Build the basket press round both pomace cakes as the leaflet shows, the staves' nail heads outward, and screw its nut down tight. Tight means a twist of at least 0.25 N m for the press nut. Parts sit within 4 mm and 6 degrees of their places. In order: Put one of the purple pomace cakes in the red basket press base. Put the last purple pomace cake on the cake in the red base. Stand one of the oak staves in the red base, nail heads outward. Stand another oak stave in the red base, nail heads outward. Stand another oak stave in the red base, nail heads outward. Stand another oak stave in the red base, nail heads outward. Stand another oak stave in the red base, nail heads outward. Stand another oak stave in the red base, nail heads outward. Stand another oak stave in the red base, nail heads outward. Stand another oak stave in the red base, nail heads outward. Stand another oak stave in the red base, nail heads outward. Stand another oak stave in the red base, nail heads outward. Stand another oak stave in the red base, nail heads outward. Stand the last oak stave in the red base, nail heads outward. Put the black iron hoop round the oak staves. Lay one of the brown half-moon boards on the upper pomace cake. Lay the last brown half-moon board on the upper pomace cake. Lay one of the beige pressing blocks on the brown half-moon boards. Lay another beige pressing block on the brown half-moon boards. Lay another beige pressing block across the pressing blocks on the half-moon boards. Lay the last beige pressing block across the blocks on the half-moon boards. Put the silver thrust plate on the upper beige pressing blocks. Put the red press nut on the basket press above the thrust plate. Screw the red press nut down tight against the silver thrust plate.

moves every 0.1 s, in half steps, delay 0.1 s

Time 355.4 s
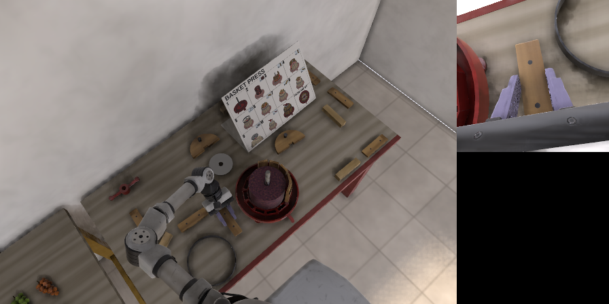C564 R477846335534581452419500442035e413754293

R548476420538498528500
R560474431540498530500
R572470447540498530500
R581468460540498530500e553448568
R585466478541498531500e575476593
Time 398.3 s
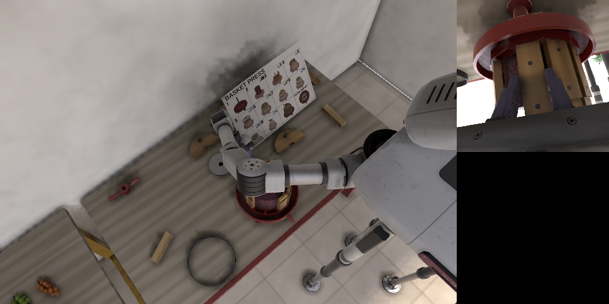C564 R498828385545571445578499563035e500745343

R500512500
R500512500500500500500
R500512500
R500512500
R500508500
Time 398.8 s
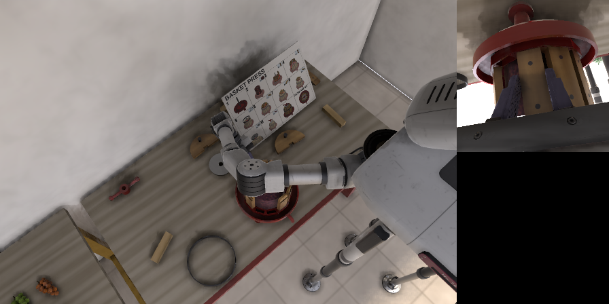C564 R498831385545571446577499563035e500747344

R500504500
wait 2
R500504500500500500514
R500504500500500500504
R497502503
R489498512
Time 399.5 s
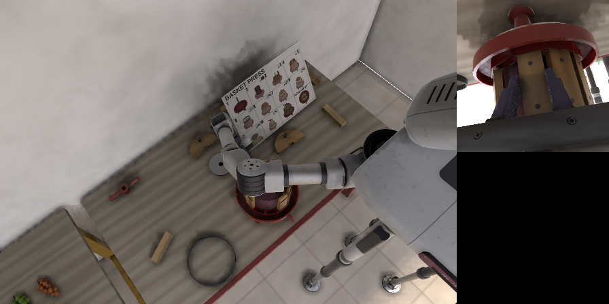C564 R498832385545570445577499563042e500747344

R485484525503500503500
R492452535507500505500
R507424538510500510500
R527408540516500513500
R542404543517498515500
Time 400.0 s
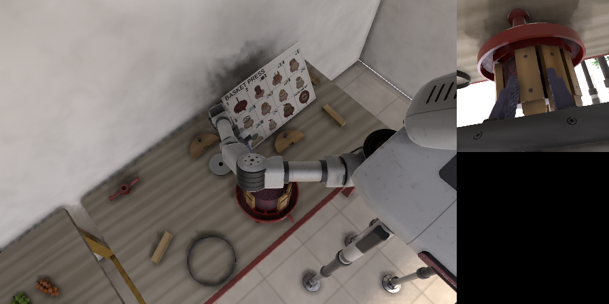C564 R497823392542575449577500563039e500741346

R553406547520498515500
R560414552521500516500
R566422560522500518500
R573432567522498518500
R575448573524498520500e509468514
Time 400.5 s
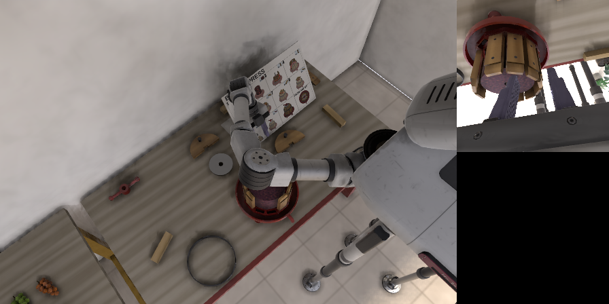C564 R513797407527590467577500564039e504719341

R575462580525500518500e499500524
R576474588525500518500e497504541
R577482592522498518500e498502561
R577488595522500518500e497512572
R574494597525500518500e503506580
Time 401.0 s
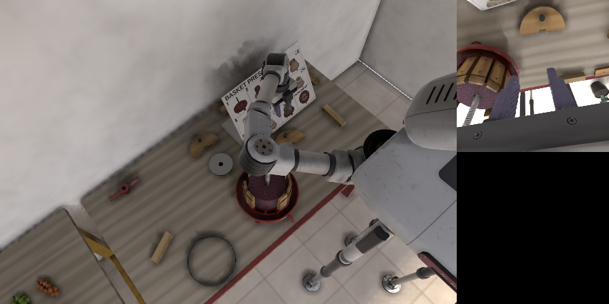C564 R534788430510599487577500564039e504719354

R569498598525500518500e514492587
R566498601522500518500e521486593
R563498603522498518500e522514603
R563500606524498520500e526518602
R558508607524500520500
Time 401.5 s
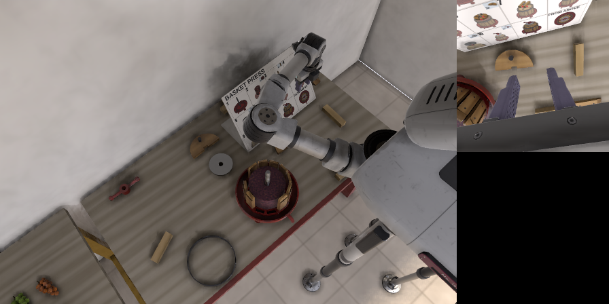C564 R553788457493599509576500564039e509720381

R557516608524500520500
R554526605525500521500
R550538603525500521500
R541556598524500520500
R533572592524500520500
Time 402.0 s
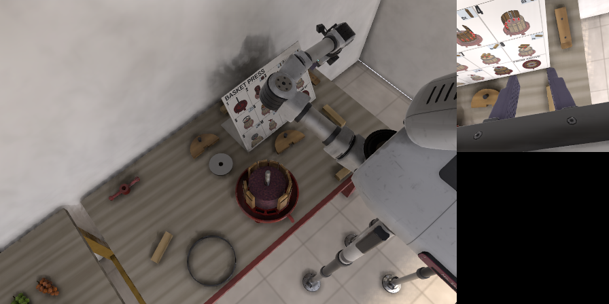C564 R569795486475592530576500565039e525723407

R524586581524498520500
R518596573522500518500
R510604566518500516500
R505608560518500516500
R496608552517500515500
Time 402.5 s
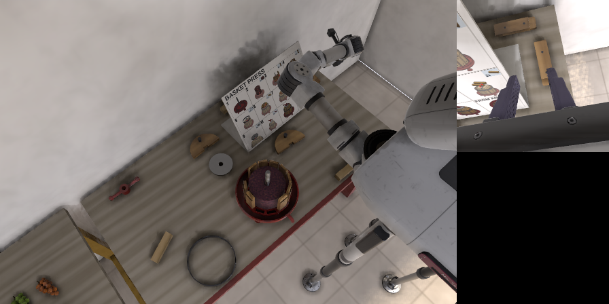C564 R575820507461580546576500565039e539740424

R488602543514500511500
R480586532510500510500
R477568519506500508500
R476544509504500505500
R481526502
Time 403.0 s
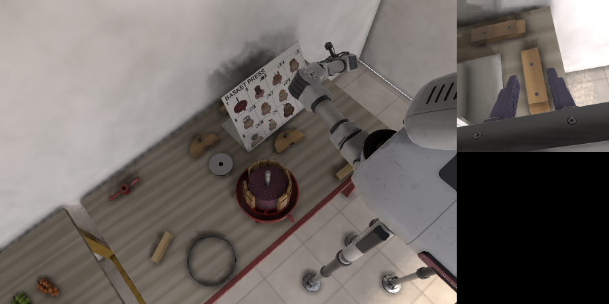C564 R572843516454571553576500565039e546755428

hold
R494504499
hold
hold
hold
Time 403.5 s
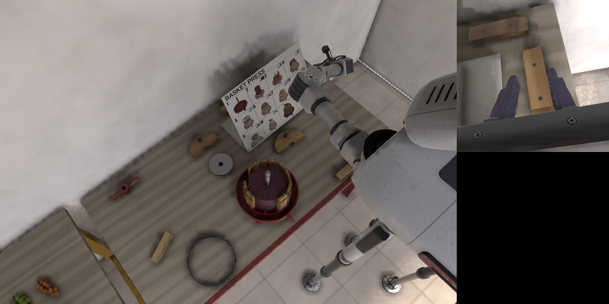C564 R570845516454571554576500565039e546756428

R498504501500500500512
R497508503
R495516507
R495524509
R496528508e516512507
R498528507e515512506
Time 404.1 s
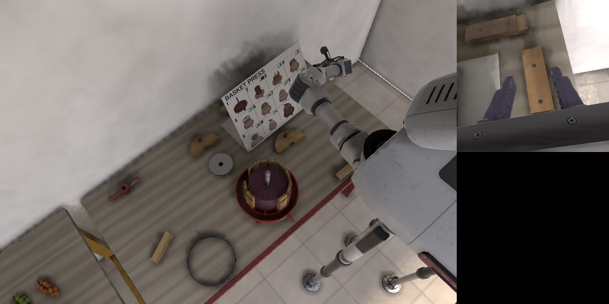C564 R569849518454571554576500565051e548759429

R498524507e510518502
R497522503
R498514501
R500508500
R500504500
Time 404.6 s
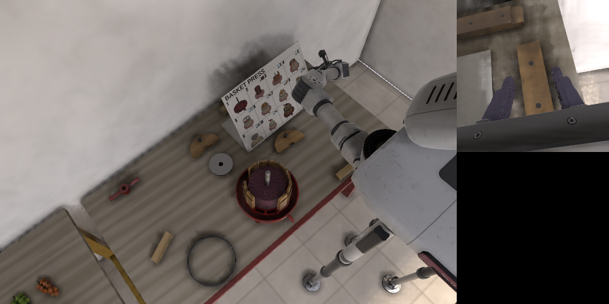C564 R568854519454571554576500565051e549762429

hold
hold
hold
R500500500501500502480
hold
R500500500500500500500
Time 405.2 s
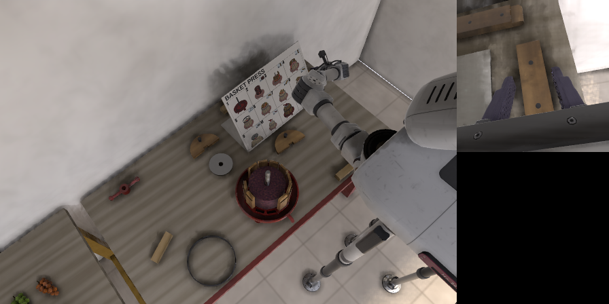C564 R568855519454570554576500565051e550763429

hold
hold
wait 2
R500500500500500500494
R504494502
R512482506
